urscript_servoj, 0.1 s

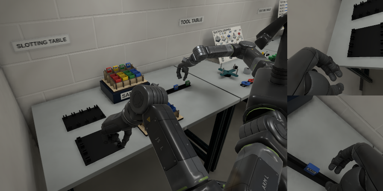R joints 106 65 -95 116 59 -82 77, 501 -317 95, 0 0 -100, 91 -41 0, 22, tips 15 28 125, 24 65 126, 7 65 126, -10 40 66, -22 40 59. L joints 133 89 -99 118 80 -86 40, 411 426 202, 0 0 -100, -98 -21 0, 10, tips 15 -34 125, 24 -59 125, 6 -59 126, -10 -40 66, -21 -39 60. Torso joints 230. Base. Camera 115 728 634, 47 -71 -53, -84 -55 -1
servoj([1.8451, 1.1321, -1.6650, 2.0287, 1.0333, -1.4384, 1.3503]) # right
rq_move(196) # right
set_thumb([0.015, 0.028, 0.125]) # right
set_index([0.024, 0.065, 0.126]) # right
set_middle([0.007, 0.065, 0.126]) # right
set_ring([-0.010, 0.040, 0.066]) # right
set_little([-0.022, 0.040, 0.059]) # right
servoj([2.3151, 1.5450, -1.7257, 2.0579, 1.3934, -1.5044, 0.6985]) # left
rq_move(229) # left
set_thumb([0.015, -0.034, 0.125]) # left
set_index([0.024, -0.059, 0.125]) # left
set_middle([0.006, -0.059, 0.126]) # left
set_ring([-0.010, -0.040, 0.066]) # left
set_little([-0.021, -0.039, 0.060]) # left
set_torso([0.230])
set_base([0.000, 0.000, 0.0000])

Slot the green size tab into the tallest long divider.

servoj([1.8149, 1.2709, -1.6601, 2.0280, 1.0209, -1.3597, 1.2359]) # right
set_thumb([0.015, 0.027, 0.125]) # right
rq_move(230) # left
set_thumb([0.015, -0.035, 0.124]) # left
set_middle([0.006, -0.059, 0.125]) # left
set_ring([-0.010, -0.040, 0.065]) # left
set_little([-0.022, -0.039, 0.059]) # left
set_base([0.000, 0.000, -0.0003])
